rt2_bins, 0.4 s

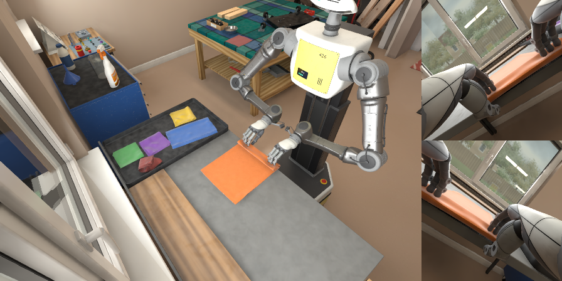R 431 -85 16, 55 1 -84, 84 1 55, 35, tips 14 25 134, 24 76 135, 6 77 135, -11 76 131. L 425 88 17, 55 1 -84, -84 -1 -55, 35, tips 14 -25 134, 25 -76 136, 7 -76 135, -11 -77 132. Base. Camera 1135 614 1061, -37 -59 -72, -81 59 -7

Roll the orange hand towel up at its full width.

0 126 128 124 128 84 130 171 128 128 128 128 128 128 128 128 128 128 128 128 127 129 124 128 84 126 170 128 128 128 128 128 128 128 128 128 128 128 128 128 128 128
